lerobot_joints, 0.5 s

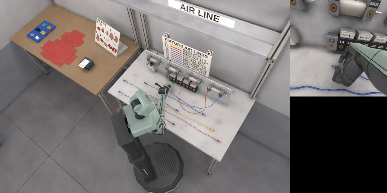R joints -62 10 99 -10 -65 53, 374 542 19, -13 43 -90, 95 31 1, 12, tips 23 35 128, 23 78 130, 8 53 90, -13 48 79. Torso joints 698. Base. Camera 40 -617 1925, 4 51 -86, 93 -33 -15
{"j1.pos": -61.5, "j2.pos": 10.2, "j3.pos": 98.9, "j4.pos": -10.4, "j5.pos": -65.3, "j6.pos": 53.1, "grip.pos": 10, "thumb_x.pos": 22.7, "thumb_y.pos": 34.5, "thumb_z.pos": 128.5, "index_x.pos": 23.5, "index_y.pos": 78.2, "index_z.pos": 130.5, "middle_x.pos": 8.3, "middle_y.pos": 52.9, "middle_z.pos": 89.6, "ring_x.pos": -13.4, "ring_y.pos": 48.5, "ring_z.pos": 79.4, "t1.pos": 697.7, "forward.pos": 0.0, "left.pos": 0.0, "turn_left.pos": 0.0}

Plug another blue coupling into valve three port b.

{"j1.pos": -61.4, "j2.pos": 9.9, "j3.pos": 97.3, "j4.pos": -10.1, "j5.pos": -63.4, "j6.pos": 52.8, "grip.pos": 10, "thumb_x.pos": 22.7, "thumb_y.pos": 34.7, "thumb_z.pos": 128.5, "index_x.pos": 23.4, "index_y.pos": 78.7, "index_z.pos": 130.6, "middle_x.pos": 8.3, "middle_y.pos": 52.9, "middle_z.pos": 89.7, "ring_x.pos": -13.4, "ring_y.pos": 48.5, "ring_z.pos": 79.5, "t1.pos": 697.7, "forward.pos": 0.0, "left.pos": 0.0, "turn_left.pos": 0.0}
